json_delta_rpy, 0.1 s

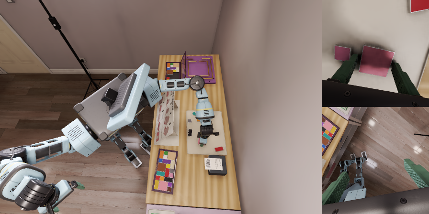R 358 -398 530, 0 0 -100, 0 -100 0, 110. L 510 359 23, 0 0 -100, 53 -84 0, 68. Base. Camera 690 -109 1310, -41 30 -86, 69 72 -7

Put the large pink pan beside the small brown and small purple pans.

{"left": {"position": {"x": -0.2, "y": -0.1, "z": -0.8}}}
